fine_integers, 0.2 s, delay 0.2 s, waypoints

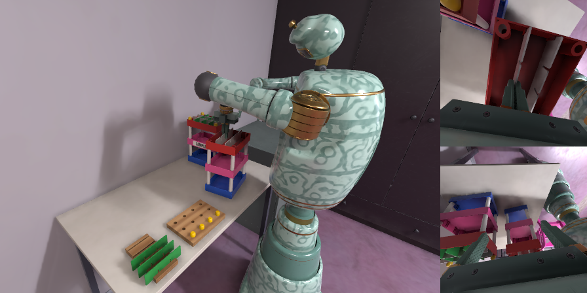R 398 -371 303, -1 50 -87, -100 -2 0, 110. L 412 -71 283, 0 0 -100, -100 -1 0, 2. Base. Camera 4 827 679, 39 -82 -42, -89 -45 4
39833,-37092,30315,-19427,19102,5189,11000,41221,-7100,28277,22344,-22029,13,211,0,0,0

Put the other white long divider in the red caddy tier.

39826,-37097,30314,-19427,19053,5306,11000,41151,-7108,27776,22337,-22130,43,12,20,7,3
